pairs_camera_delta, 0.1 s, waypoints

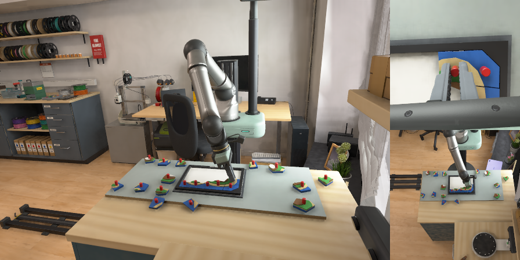R 147 186 989, 36 90 23, -21 32 -92, 10. Base. Camera 544, -6 -95 -31

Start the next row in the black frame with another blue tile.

rotation rx=+0.0 ry=+0.0 rz=-0.1 grip=+14 | base forward=+0 left=+0 turn_left=+0.0
